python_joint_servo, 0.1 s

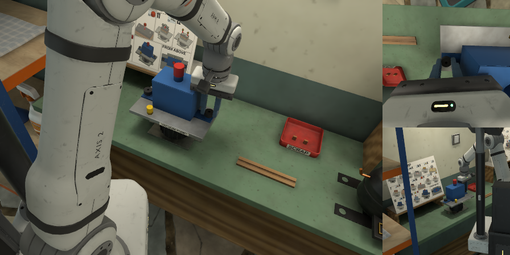R joints -53 16 113 0 50 -15, 338 363 129, 0 0 -100, -92 38 0, 23. Torso joints 455. Base. Camera 206 -188 648, 11 68 -72, 99 -8 8
arm.servo_j([-0.918, 0.282, 1.981, -0.001, 0.876, -0.262])
arm.gripper.move(0.023)
torso.move(0.455)
base.move(0.000, 0.000, 0.000)

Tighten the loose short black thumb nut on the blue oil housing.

arm.servo_j([-0.918, 0.278, 1.983, -0.002, 0.878, 0.245])
arm.gripper.move(0.018)
